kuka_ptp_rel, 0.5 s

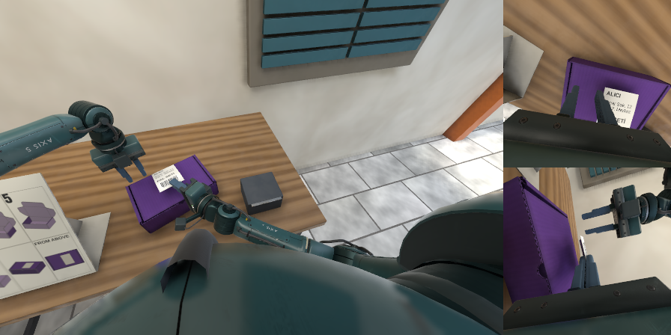R joints 16 7 -54 91 -46 -15 -27, 484 124 911, 76 65 -5, 5 3 100, 0. L joints 79 39 -89 78 -97 83 62, 542 239 920, 0 0 -100, 40 -92 0, 30. Torso joints 440. Base. Head -14 49. Camera 105 -19 1365, 64 -16 -75, -25 -97 0

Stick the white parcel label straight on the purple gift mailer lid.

R: PTP_REL {A1 -5.79, A2 -5.67, A3 8.29, A4 -6.72, A5 -7.99, A6 9.76, A7 -0.64}
R: GRIP(0.0)
L: PTP_REL {A1 -2.07, A2 -11.45, A3 -0.88, A4 -10.77, A5 -1.29, A6 -2.42, A7 0.99}
